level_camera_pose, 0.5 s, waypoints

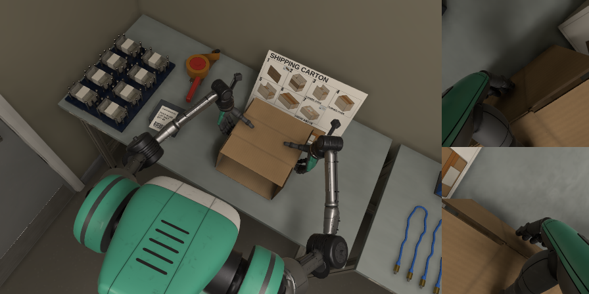R 365 1143 507, -64 67 38, 58 74 -34, 96, tips 15 -12 123, 21 105 124, 4 106 125, -13 107 122, -27 102 103. L 174 1159 620, 70 57 -42, 48 -82 -30, 96, tips 15 14 122, 21 -106 124, 4 -106 125, -12 -107 122, -28 -104 102. Base. Camera 2122, 7 91 42, 100 -8 0
R591786377436567538558574466096t500500500i500500500m500500500r500500500l500500500 L543790405570557458548418470096t500500500i500500500m500500500r500500500l500500500 B500500500

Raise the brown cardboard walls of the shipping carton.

R589788378436567538557575466096t500501499m500500501 L544791405570557458549418470090t499493501m499502500r500501500
